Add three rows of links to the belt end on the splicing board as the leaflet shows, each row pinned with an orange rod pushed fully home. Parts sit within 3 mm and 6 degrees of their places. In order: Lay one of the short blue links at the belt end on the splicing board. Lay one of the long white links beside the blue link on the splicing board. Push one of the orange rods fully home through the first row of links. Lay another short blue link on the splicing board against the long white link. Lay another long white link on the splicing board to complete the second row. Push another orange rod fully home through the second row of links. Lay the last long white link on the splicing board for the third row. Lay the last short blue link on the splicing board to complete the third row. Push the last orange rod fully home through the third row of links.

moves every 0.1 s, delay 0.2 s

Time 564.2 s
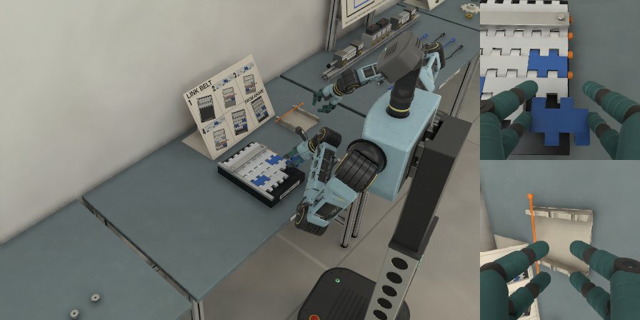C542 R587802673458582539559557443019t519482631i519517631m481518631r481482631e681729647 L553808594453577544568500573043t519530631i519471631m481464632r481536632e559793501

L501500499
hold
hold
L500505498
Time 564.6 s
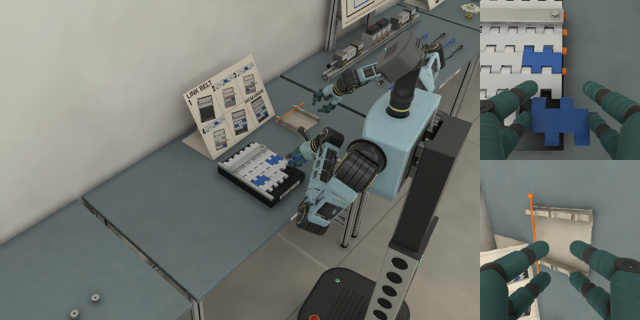C542 R587802673458582539559557443019t519482631i519517631m481518631r481482631e681729646 L554808594453577544569500573043t519530631i519471631m481464632r481536632e560794501

L500511497
L500517497
L500520496
L500519497
L500516497
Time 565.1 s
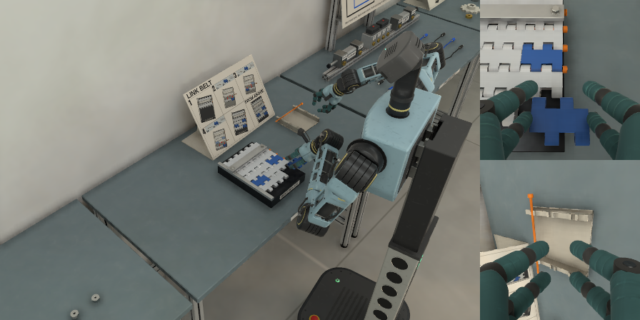C542 R587802673458582539559557443019t519482631i519517631m481518631r481482631e681729646 L554811594453577544569500573043t519530631i519471631m481464632r481536632e560794500

L500510498
hold
hold
hold
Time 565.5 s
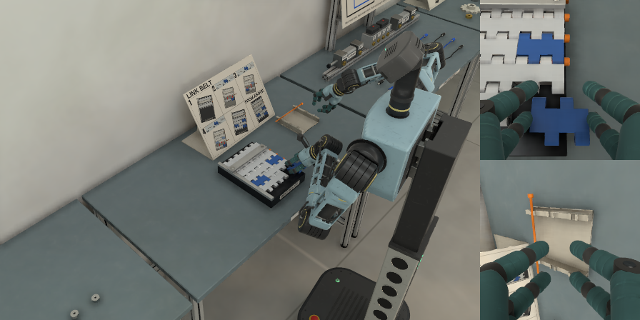C542 R587802673458582539559557443019t519482631i519517631m481518631r481482631e681729646 L554816593453577544569500573043t519530631i519471631m481464632r481536632e561794498

hold
Lt500514500i500486500m500534491r500467491
Li500485500m500532492r500469492
Lm500530492r500470492
Lm500529493r500471493
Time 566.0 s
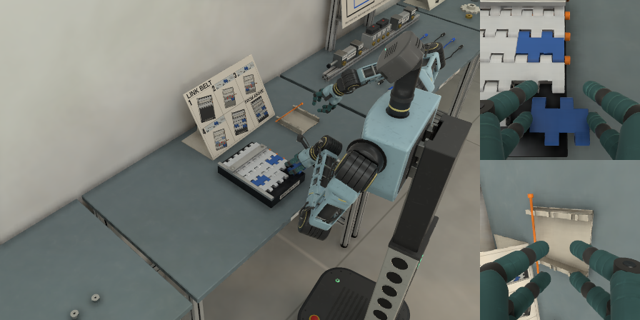C542 R587802673458582539559557443019t519482631i519517631m481518631r481482631e681729646 L554817593453577544569500573047t519532631i519469631m481464632r481536632e561794498

Lm500528493r500473493
Lm500527494r500474494
Lm500525494r500476494
Lm500524495r500477495
Lm500523495r500478495
Lm500521496r500479496
Lm500520496r500481496
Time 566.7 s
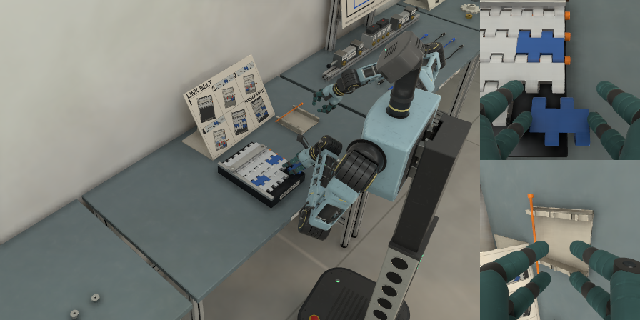C542 R587802673458582539559557443019t519482631i519517631m481518631r481482631e681729646 L554817593453577544569500573071t519544631i519456631m481464631r481537631e561794498

Lm500518496r500482497
Lm500517497r500483497
Lm500515497r500484497
Lm500514498r500486498
Lm500513498r500487498
Lm500512498r500488498
Lm500510499r500490499
Lm500509499r500491499
Lm500507499r500492499
Lm500506499r500494499
Lm500505500r500495500
Lm500504500r500496500
Lm500503500r500497500
Lm500502500r500498500
Lm500501500r500499500
L501499499499500501500m500499500r500501500
L501498500497500503500m500499500r500502500e497498509
L501496501494499506500m500498500r500502500
L501494502492499508500m500497500r500503500
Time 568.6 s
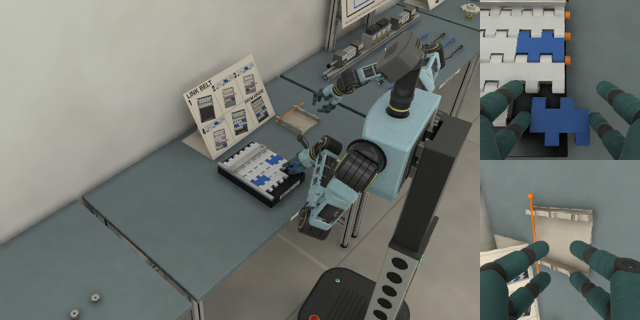C542 R587802673458582539559557443019t519482631i519517631m481518631r481482631e681729646 L554817593453577544569500573071t519544631i519456631m481461631r481538631e561794498

L501493502491500509500m500496500r500504500
L500494501491500508500m500496500r500504500
L498496497494500506500
L493498492496500504500
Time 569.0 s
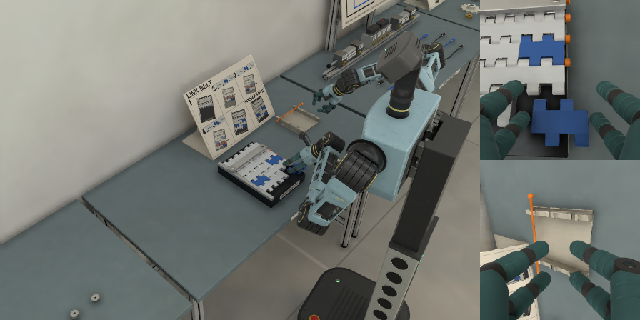C542 R587802673458582539559557443019t519482631i519517631m481518631r481482631e681729646 L554815594447576538568511573072t519544631i519456631m481459631r481541631e561794503

L490498487
L487499485
L488499485
L490500488
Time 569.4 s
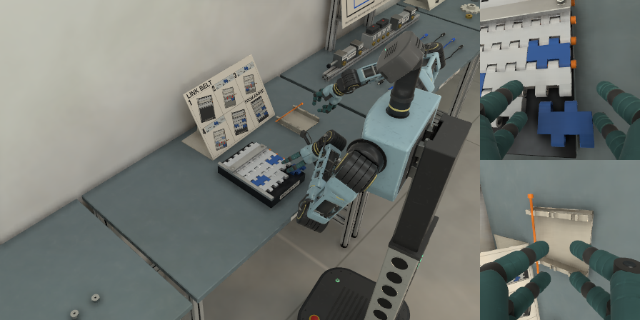C542 R587802673458582539559557443019t519482631i519517631m481518631r481482631e681729646 L552814593443575533567519572072t519544631i519456631m481457631r481544631e560793504

L493500491
hold
L501499497
L507500498e500499503
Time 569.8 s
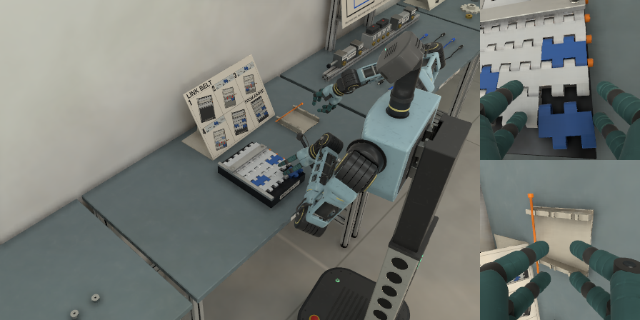C542 R587802673458582539559557443019t519482631i519517631m481518631r481482631e681729646 L549814589443575533567519572072t519544631i519456631m481456631r481544631e558793500

L515500495
L523499490500499500500
L527499486
L524499486
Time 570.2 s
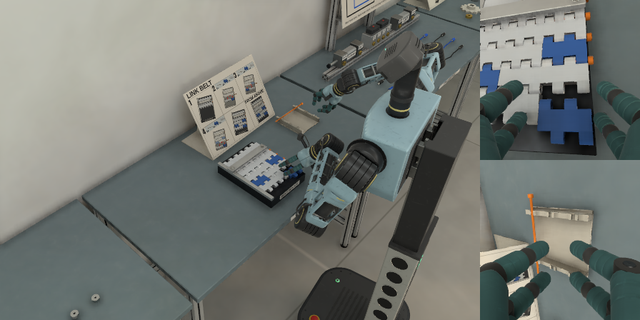C542 R587802673458582539559557443019t519482631i519517631m481518631r481482631e681729646 L550814588443575533567519572072t519544631i519456631m481456631r481545631e558793500

L518500489e512505495
L510500493
hold
hold
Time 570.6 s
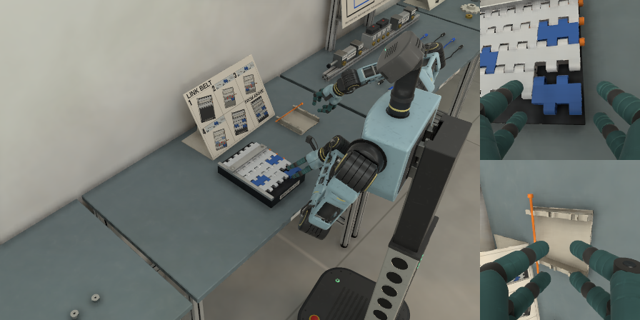C542 R587802673458582539559557443019t519482631i519517631m481518631r481482631e681729646 L558814585443575533566519572072t519544631i519456631m481456631r481544631e562795498

hold
Lt500495500i500505500m500506500r500494500
Lt500489500i500511500m500512500r500488500
Lt500488500i500511500m500512500r500488500
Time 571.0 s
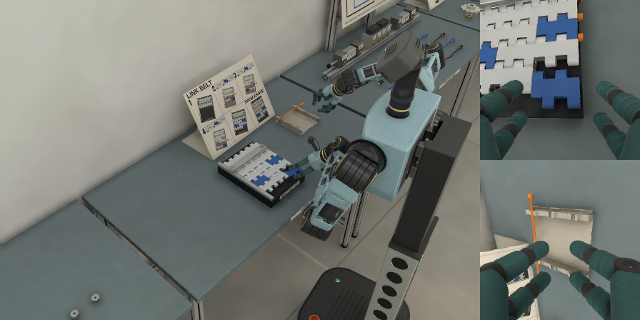C542 R587802673458582539559557443019t519482631i519517631m481518631r481482631e681729647 L559814584443575533566519572071t519544631i519456631m481456631r481544631e563795498

Lt500488500i500511500m500512500r500488500
Lt500488500i500512500m500512500r500488500
Lt500488500i500512500m500512500r500488500
Lt500488500i500513500m500512500r500488500
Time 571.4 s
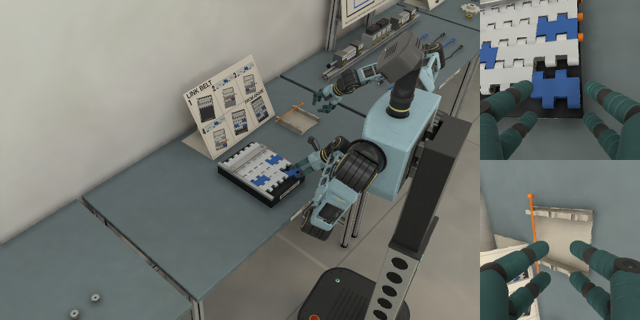C542 R587802673458582539559557443019t519482631i519517631m481518631r481482631e681729646 L559814584443575533566519572046t519530631i519467631m481469631r481532631e563795498

Lt500494500i500511500m500506500r500493500
Lt500495500i500506500m500506500r500495500
Lt500497499i500504499m500504499r500496499
Lt500491497i500511496m500512496r500488496
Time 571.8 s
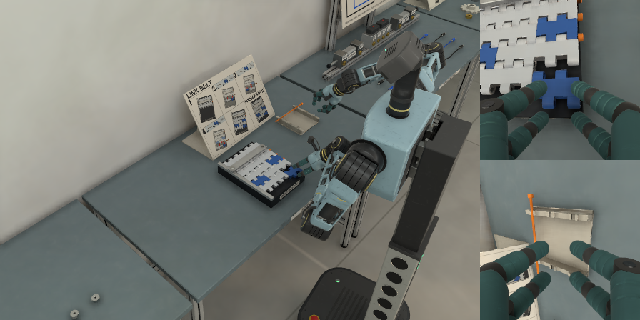C542 R587802673458582539559557443019t519482631i519517631m481518631r481482631e681729646 L559814584443575533566519572021t519518631i519481632m481481631r481520631e563795498

L500500498502500499500t500499500i500502500m500501500r500497500
L500501498504500497500t500502501r500500501
L499502498505500495500m500496502
L499503497506499494500
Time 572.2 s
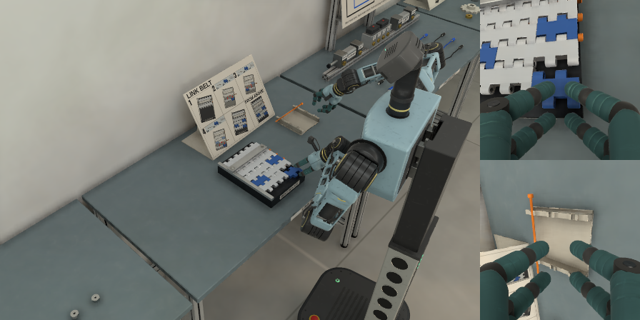C542 R587802673458582539559557443019t519482631i519517631m481518631r481482631e681729646 L559814584443575533567518572010t519513630i519487630m481487630r481513630e563795498

L498503497507499493500
L498503497508499493500i500499500
L498503497507500494500
L498503498506500495500
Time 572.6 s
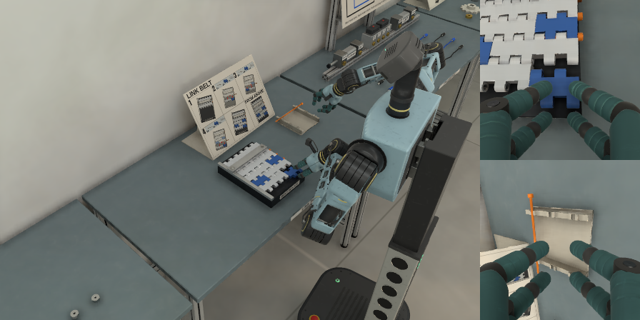C542 R587802673458582539559557443019t519482631i519517631m481518631r481482631e681729646 L559815584448577538567509574015t519516631i519485631m481484631r481516631e563796494

L496502501504500497500
L493501505503500498500
L492500507
L492500506
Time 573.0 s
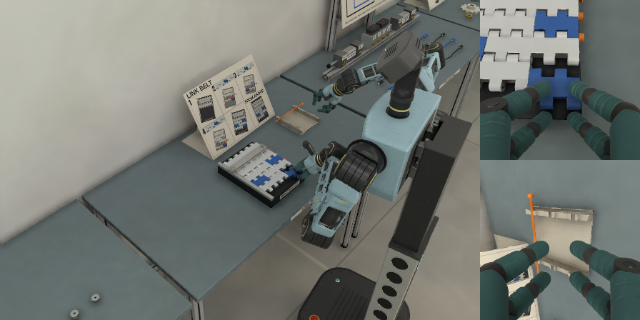C542 R587802673458582539559557443019t519482631i519517631m481518631r481482631e681729646 L558816584452577542567501574016t519516631i519484631m481484631r481516631e563796490

L495499504
hold
hold
hold
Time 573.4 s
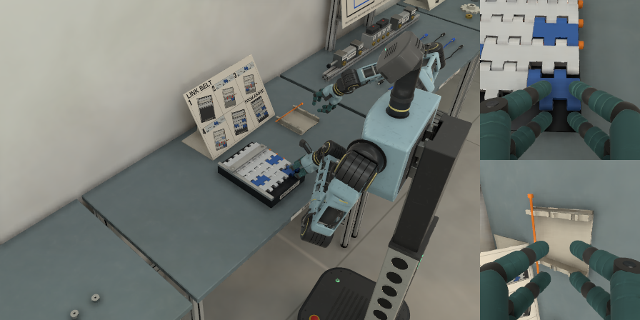C542 R587802673458582539559557443019t519482631i519517631m481518631r481482631e681729646 L555816586452577543567500574016t519516631i519484631m481484631r481516631e562796491

L499500500
L497500501500501500500
L496500502
L496500502
L497500501500501500500
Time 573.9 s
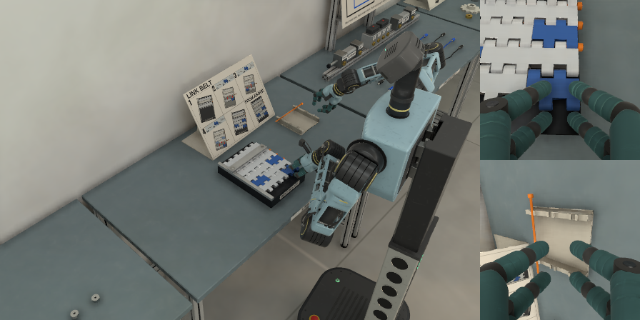C542 R587802673458582539559557443019t519482631i519517631m481518631r481482631e681729646 L555816587453577543567500574016t519516631i519484631m481484631r481516631e562796492

hold
hold
hold
hold
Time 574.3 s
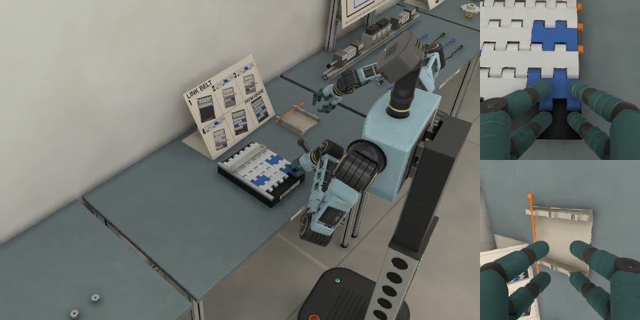C542 R587802673458582539559557443019t519482631i519517631m481518631r481482631e681729646 L554816587453577544568500573016t519516631i519484631m481484631r481516631e561795492

R494503505 L504496495e497499499
R486507512 L507492491
R474514523 L508483488
R465519532 L503476486
R462522535 L492476481500501500500
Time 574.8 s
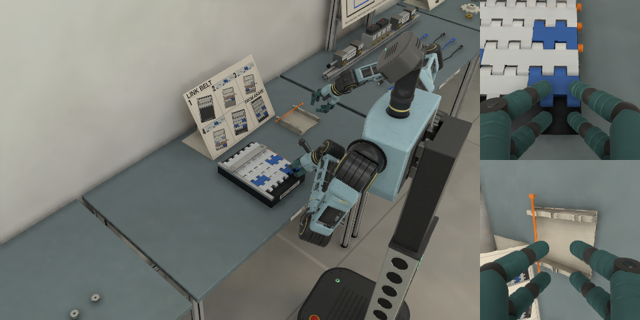C542 R584804675458582539559557443019t519482631i519517631m481518631r481482631e679731647 L555815586453577544568500573016t519516631i519484631m481484631r481516631e561795492

R464521533501501500500 L479480475500503500500
R471516525 L464487466499504500500e476489462
R479510517 L453492458499505500500e470482449
R488505510 L445494453499506500500e468475440
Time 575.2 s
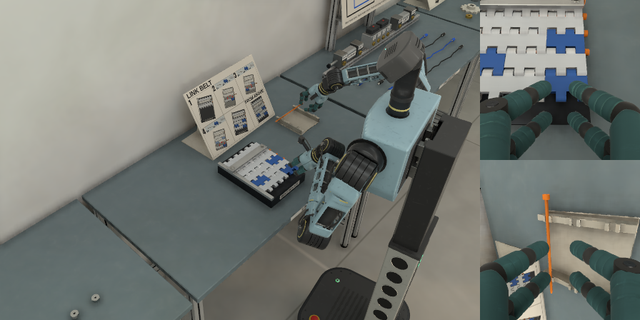C542 R573811686459582539560557443019t519482631i519518631m481518631r481482631e669741651 L552808580454577545570500572016t519516631i519484631m481484631r481516631e559795488

L443495451500506500500e470468435
L442494451500506500500e472460434
L442494451499506500500e475451435
L441494452499506500500e478442438
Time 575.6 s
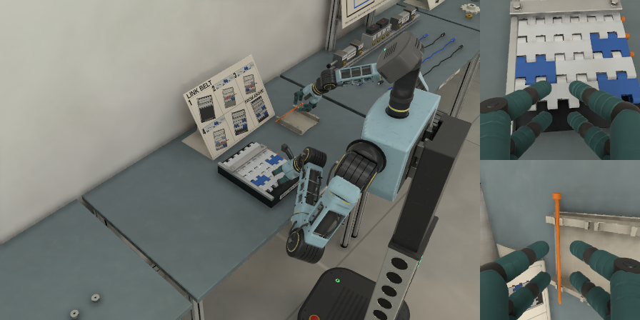C542 R569813689459582540559557443019t519482631i519518631m481518631r481482631e663745652 L535807566458577547574500567016t519516631i519484631m481484631r481516631e550788470

L441495451499506500500
L441495451500506500500
L441495451500506500500
L442494452500506500500
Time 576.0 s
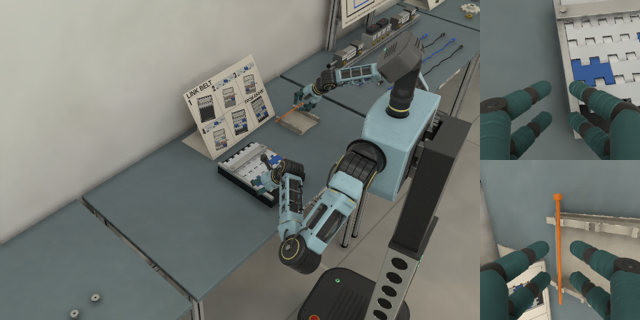C542 R569813690459582540559557443019t519482631i519518631m481518631r481482631e663745652 L517806551462578549579500562016t519516631i519484631m481484631r481516631e543771450

L443494453499506500500
L447494457499506500500
L453494462500505500500
L464495471
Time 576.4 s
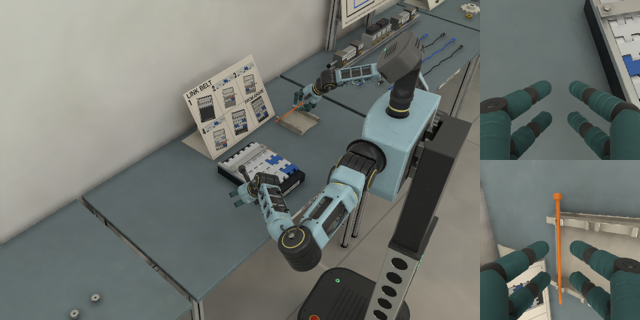C542 R569813689459582540559557443019t519482631i519518631m481518631r481482631e663745652 L499805536466579551583500556016t519516631i519484631m481484631r481516631e539747437

L475496479500502500500
L486497487
L493498493
hold
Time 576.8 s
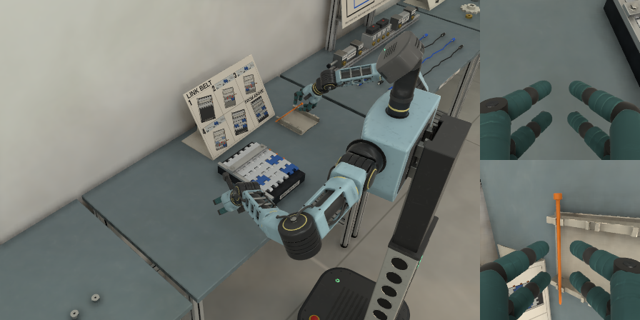C542 R569813689459582540559557443019t519482631i519518631m481518631r481482631e663745652 L488803527468579552585499553016t519516631i519484631m481484631r481516631e538732435

hold
hold
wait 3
L502500500
R501500500
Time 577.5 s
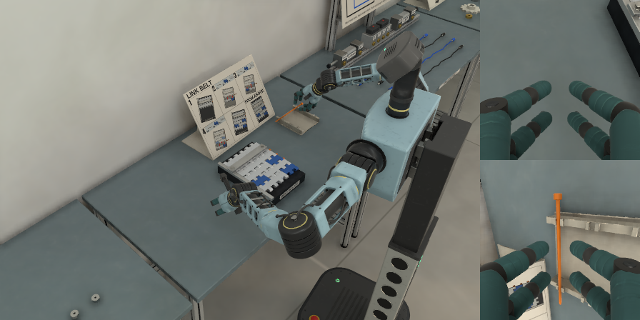C542 R569813689459582540559557443019t519482631i519518631m481518631r481482631e663745652 L486803526468579552585500552016t519516631i519484631m481484631r481516631e538731435

hold
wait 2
R497504500
R493509501
R486517503500499500500
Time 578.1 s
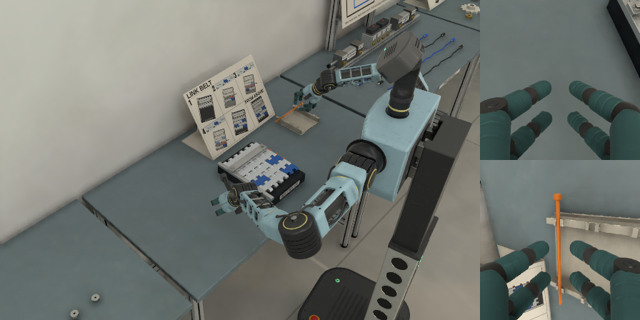C542 R569813690459582540559557443019t519482631i519518631m481518631r481482631e663745652 L486803526468579552585500552016t519516631i519484631m481484631r481516631e538731435

R482523505
R482525507
R485524508
R489519507
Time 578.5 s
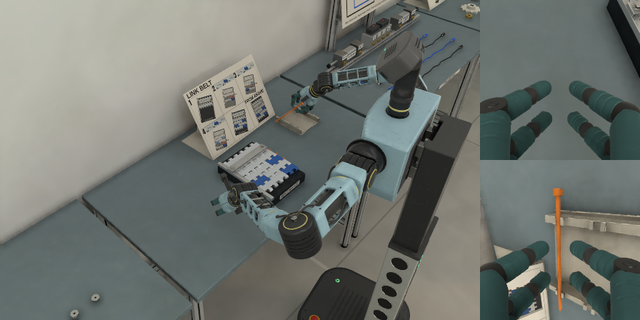C542 R565818691459582539560557444019t519482631i519518631m481518631r481482631e659749652 L486803526468579552585500552016t519516631i519484631m481484631r481516631e538731435

R493514506
R496508504
hold
R500501500
